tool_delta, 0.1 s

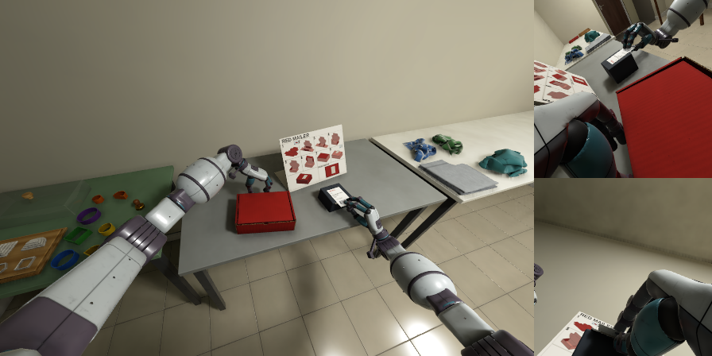R 388 664 548, -62 9 78, -3 -100 9, 0, tips 21 51 152, 29 68 155, 5 69 155. L -41 662 629, 1 100 -4, -98 0 -19, 47, tips 21 -24 153, 29 -92 155, 6 -92 155. Base. Head 0 42. Camera 1518, 0 67 74, 100 0 0

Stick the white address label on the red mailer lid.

R499500499501500500501t501508497i500492497m500496498 L500500500i501501500m500499500 B500500500
